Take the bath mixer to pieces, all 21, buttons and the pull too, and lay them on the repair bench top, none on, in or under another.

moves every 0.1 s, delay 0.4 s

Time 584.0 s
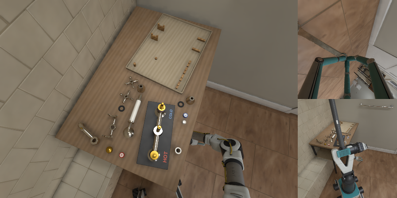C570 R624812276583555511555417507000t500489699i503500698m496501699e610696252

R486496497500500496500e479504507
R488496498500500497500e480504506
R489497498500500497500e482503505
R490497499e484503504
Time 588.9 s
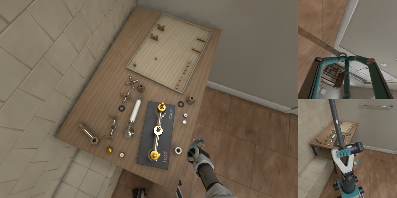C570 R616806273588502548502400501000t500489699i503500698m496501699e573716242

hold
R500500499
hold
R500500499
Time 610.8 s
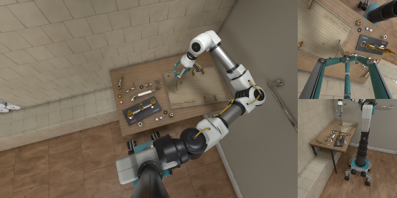C569 R549704370479598496404479481000t500496699i504503700m496503700e625659314

R507498497
R513498497
R517498496500500499500
R521499496
R525500495500500498500
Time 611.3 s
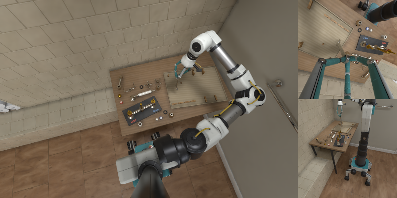C569 R550704370479598496404479481000t500496699i504503700m496503700e626659313

R530500494501500497500
R535501493501501496500
R540501493501501494500
R544503492501501493500
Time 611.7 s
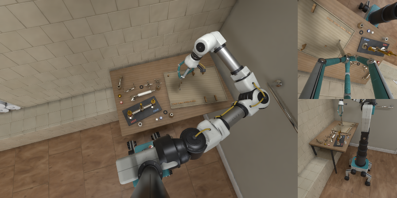C569 R557704369480598496404480481000t500496699i504503700m496503700e629658308

R546504492501501491500
R548505492502501491500
R548506492502501490500
R548507492502501490500
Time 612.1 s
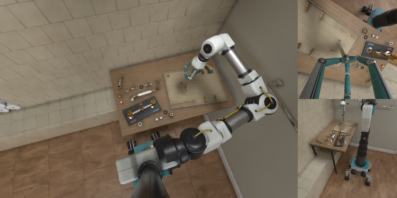C569 R570705367485599497403485482000t500496699i504503700m496503700e633655301

R548508491502501489500
R548509491501501490500
R548510491501501490500
R548511492501501491500
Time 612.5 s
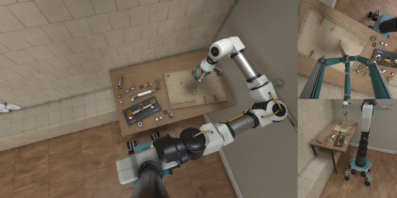C569 R587708366496600499402496483000t500496699i504503700m496503700e637651292

R547511493502501492500
R546512493502501493500e505492476
R543512492501501495500
R540512493501501496500
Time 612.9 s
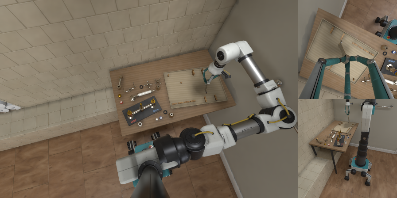C569 R604712363506600501402506484000t500496699i504503700m496503700e639647283

R536511494
R532511494
R528510495
R524509495
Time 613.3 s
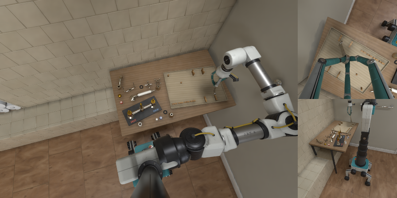C569 R619717362513599502402513485000t500496699i504503700m496503700e640644276

R519509496
R515507497
R511506497
R508504498
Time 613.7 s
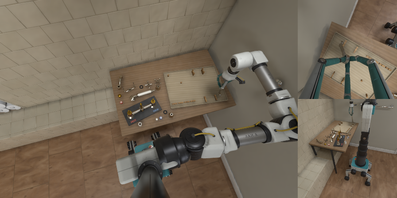C569 R630721361513599502402514485000t500496699i504503700m496503700e641642272

R505501498
hold
hold
hold
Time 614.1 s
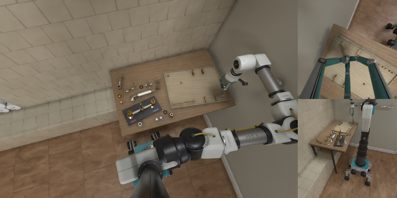C569 R634724360514599502402514485000t500496699i504503700m496503700e641642271

R500500500
R502503502
R503506503
R504508504
R504509503
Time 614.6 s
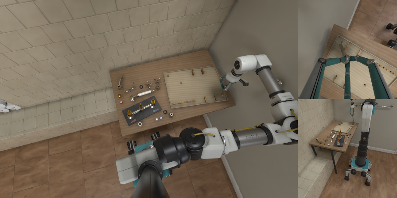C569 R635724360514599502402514485000t500496699i504503700m496503700e641642270

R502510502
R496510500
R489509498
R483510497500500499500i482488491
